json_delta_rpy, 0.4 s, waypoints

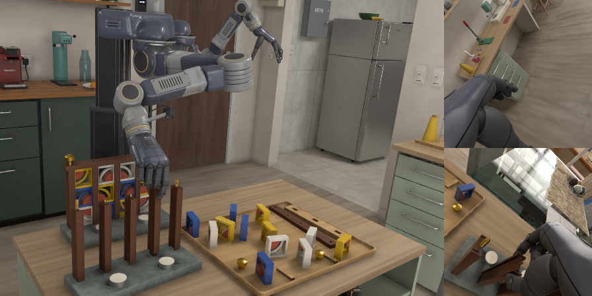R 184 -594 193, 1 -1 -100, 68 -73 1, 13, tips 15 28 124, 17 67 125, 7 45 63, -10 41 58, -21 38 54. L 430 383 444, 0 0 -100, -100 0 0, 96, tips 15 12 123, 21 -106 124, 4 -106 125, -13 -107 122, -28 -104 102. Base. Camera 402 -1561 604, -6 96 -28, 99 9 7

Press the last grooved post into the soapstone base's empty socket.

{"right": {"position": {"x": 0.0, "y": 0.3, "z": -9.5}, "grip": 0.00, "thumb": {"thumb_x": 2.8, "thumb_y": 23.9, "thumb_z": -8.1}, "index": {"index_x": 2.1, "index_y": -24.7, "index_z": -9.1}, "middle": {"middle_x": 0.0, "middle_y": 0.0, "middle_z": -0.1}, "ring": {"ring_x": -0.6, "ring_y": -0.3, "ring_z": 0.1}, "little": {"little_x": 0.6, "little_y": 0.0, "little_z": 0.4}}, "left": {"position": {"x": -0.1, "y": 0.1, "z": 0.0}, "thumb": {"thumb_x": -0.1, "thumb_y": 0.0, "thumb_z": 0.0}}, "base": {"forward": 0.1, "left": 0.0, "turn_left": 0.0}}
